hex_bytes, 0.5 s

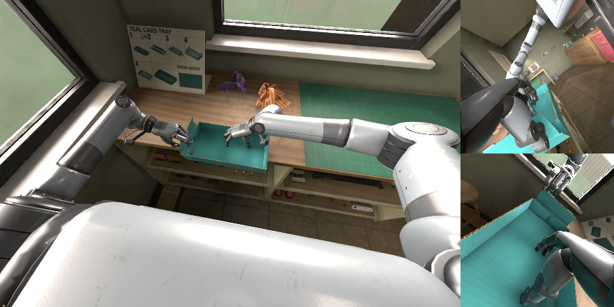R 37 605 398, -1 100 1, -98 -1 21, 83, tips 17 -4 123, 28 95 125, 6 96 124, -17 97 121. L -187 537 349, 50 86 -9, -85 51 16, 28, tips 18 -16 107, 27 -77 109, 6 -44 75, -13 -40 66. Base. Head 10 60. Camera 1422, 0 87 50, 100 0 0

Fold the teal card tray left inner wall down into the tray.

80080080080080080027480080080080080080080080080080080080080069984D7E67F1810B58800800800800800800800800800800800800800800800800800
